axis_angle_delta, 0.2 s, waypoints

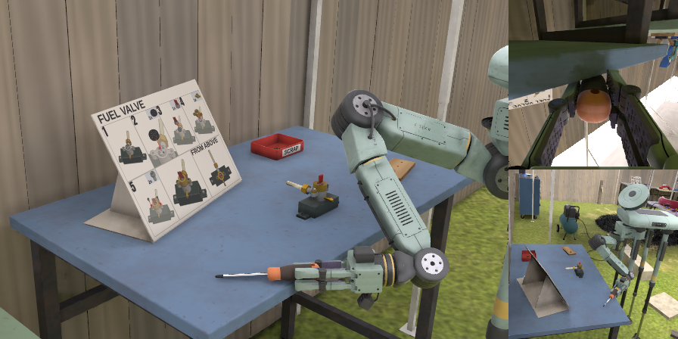R 344 517 15, 63 77 -6, -78 63 0, 31. Base. Camera -384 1311 631, 70 -63 -35, -66 -75 3

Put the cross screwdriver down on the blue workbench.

position: 0.0 0.0 0.0; gripper: 0.0
base: 0.0 0.0 0.0
